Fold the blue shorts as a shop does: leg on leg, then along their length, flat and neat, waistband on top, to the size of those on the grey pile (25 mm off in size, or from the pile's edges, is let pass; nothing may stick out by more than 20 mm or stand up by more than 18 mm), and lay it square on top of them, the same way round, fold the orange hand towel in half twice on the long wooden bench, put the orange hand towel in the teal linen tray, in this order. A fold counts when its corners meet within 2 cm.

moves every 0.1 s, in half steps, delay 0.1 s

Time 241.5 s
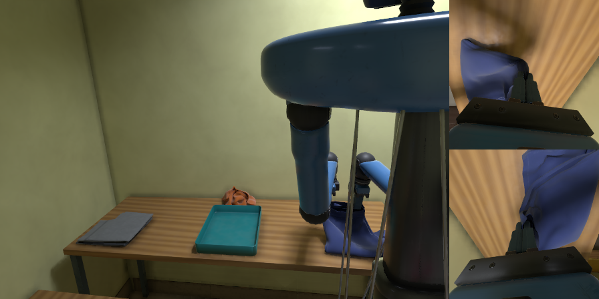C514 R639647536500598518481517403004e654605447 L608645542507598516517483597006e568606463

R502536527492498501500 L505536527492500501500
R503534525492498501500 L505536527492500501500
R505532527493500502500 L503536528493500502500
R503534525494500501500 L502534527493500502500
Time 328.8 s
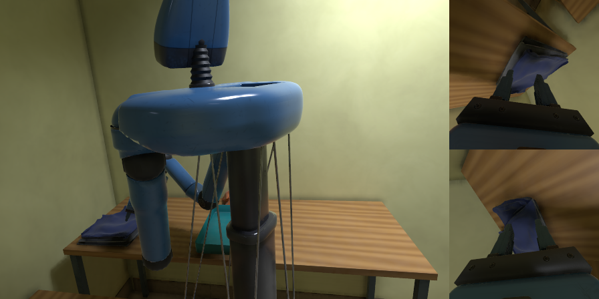C514 R394639598457588520577547457045e474627543 L384648544453579539412457482044e435632452

R484506495497520498500 L473484509487526510500
R484506495495518496500 L473484509487526510500
R484504495495518496500 L473484509485528509500
R484504495497520498500 L474484510486528512500
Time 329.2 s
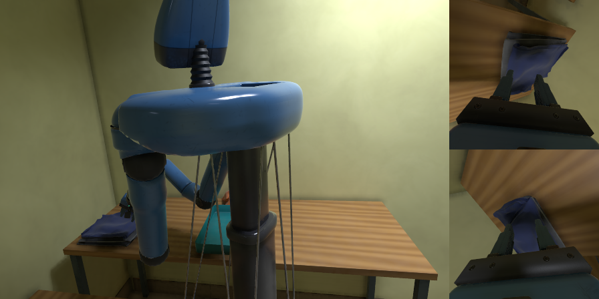C514 R390640596463590524569544443045e470626542 L377644547456580540415449508044e432631456

R482504494497520498500 L474484507486526512500
R483504492497520498500 L474484507487526510500
R485504493497520498500 L474484507487526510500
R484506495495518496500 L473484509487526510500
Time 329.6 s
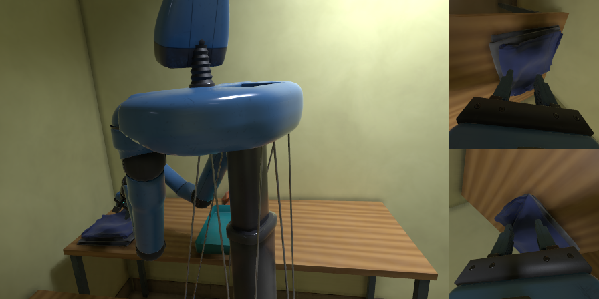C514 R386642595469591527560541431045e466624542 L371641548458581541423444531044e428629460

R484504495497518498500 L475484509487524510500
R487502495497516498500 L479488507488520509500
R491500495498510499500 L486492505492514507500
R495500496498506499500 L490492503496508505500
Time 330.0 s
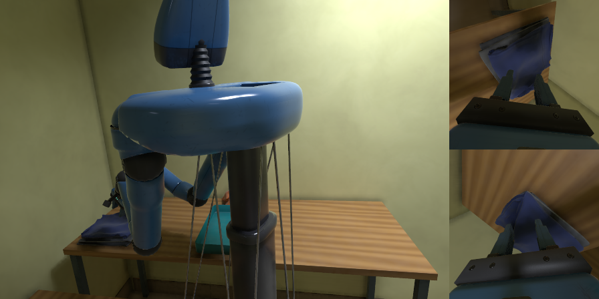C514 R383642594474592528553538424045e462622542 L366638550459582540433443547044e424627464

L497496500499504502500
L500498500
hold
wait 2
B499499494
